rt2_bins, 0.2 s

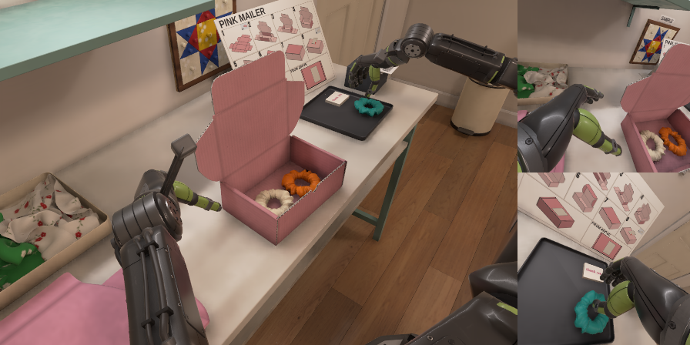R 569 -446 74, 13 -3 -99, 96 -25 13, 42, tips 15 19 124, 21 75 125, 4 75 125, -13 76 121, -28 77 109. L 543 238 146, 5 -74 -67, -100 -7 0, 96, tips 15 12 123, 21 -104 125, 4 -106 125, -13 -106 122, -28 -104 102. Base. Camera 135 528 596, 50 -58 -64, -76 -65 0

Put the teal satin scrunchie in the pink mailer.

0 131 117 117 128 126 126 144 128 128 128 128 128 128 128 128 128 128 128 128 128 128 128 128 128 128 128 128 128 0 128 128 128 128 128 128 128 128 128 128 128 128 128 128 128 128 128 128
